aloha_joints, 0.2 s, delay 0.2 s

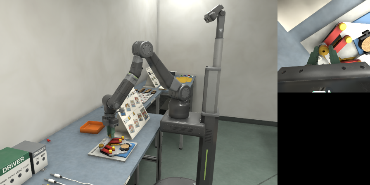R joints -50 53 87 0 41 167, 433 350 61, -1 -1 -100, -90 44 0, 27. Torso joints 534. Base. Camera -125 1458 644, 31 -92 -24, -95 -32 0
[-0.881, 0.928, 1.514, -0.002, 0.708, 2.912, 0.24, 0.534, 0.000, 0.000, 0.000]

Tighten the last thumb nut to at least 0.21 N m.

[-0.881, 0.928, 1.514, -0.004, 0.706, 2.909, 0.38, 0.534, 0.000, 0.000, 0.000]
